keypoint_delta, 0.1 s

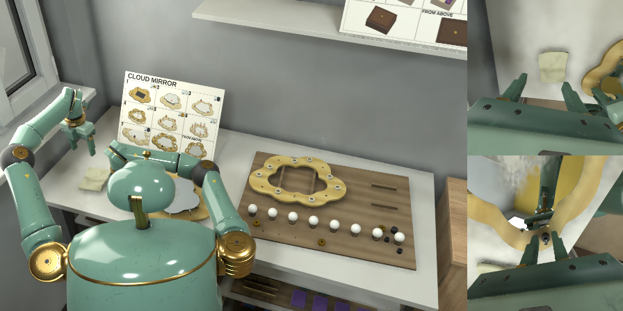R -351 1131 1088, 0 100 0, 28 -1 -96, 26. L -518 1022 1226, 1 100 0, 92 0 -40, 70. Base. Camera 1163, 1 65 76, 100 -2 0

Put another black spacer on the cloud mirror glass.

R500500500498500504501500496 L500500500 B500500500
